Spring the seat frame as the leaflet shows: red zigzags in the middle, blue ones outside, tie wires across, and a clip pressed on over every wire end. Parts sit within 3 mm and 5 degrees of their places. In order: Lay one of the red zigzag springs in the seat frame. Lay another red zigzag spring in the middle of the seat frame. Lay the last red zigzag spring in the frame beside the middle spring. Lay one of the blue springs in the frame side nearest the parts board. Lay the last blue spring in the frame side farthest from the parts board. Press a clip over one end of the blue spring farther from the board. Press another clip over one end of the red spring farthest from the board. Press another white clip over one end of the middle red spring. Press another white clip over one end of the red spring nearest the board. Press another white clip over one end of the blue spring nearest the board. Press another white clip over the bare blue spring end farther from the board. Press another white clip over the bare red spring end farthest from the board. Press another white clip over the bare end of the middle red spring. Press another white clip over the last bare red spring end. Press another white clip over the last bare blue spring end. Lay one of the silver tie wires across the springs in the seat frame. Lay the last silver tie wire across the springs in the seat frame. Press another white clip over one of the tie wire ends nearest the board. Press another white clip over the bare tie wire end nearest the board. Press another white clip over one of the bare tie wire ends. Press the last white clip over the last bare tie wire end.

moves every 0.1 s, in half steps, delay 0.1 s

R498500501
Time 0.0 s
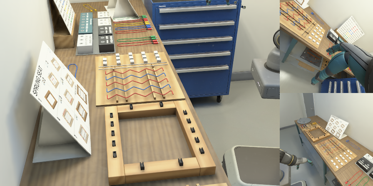C530 R590612663500600502400500510081t513490603i518589604m503589605e675577611

R498494501
R498480501e500482500
R498462501e500464500
R498450501e500450500
R498448501e500448500
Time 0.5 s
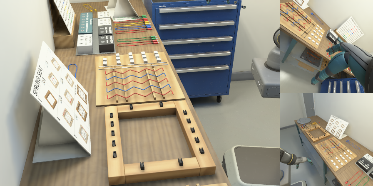C530 R590609663500600502400499510081t513490603i518589604m503589605e675574611

R498456501e500450500
R498472501e500466500
hold
hold
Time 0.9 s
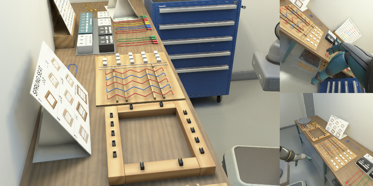C530 R590602663500600502400500510081t513490603i518589604m503589605e675566611

hold
hold
B503503501
B509509505
B516516509
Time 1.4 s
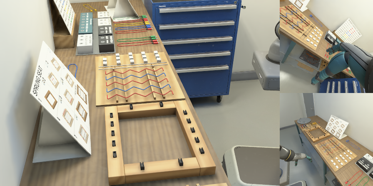C530 R590601663500600502400499510081t513490603i518589604m503589605e674566611

B523524512
B530531515
B535537518
B540541521
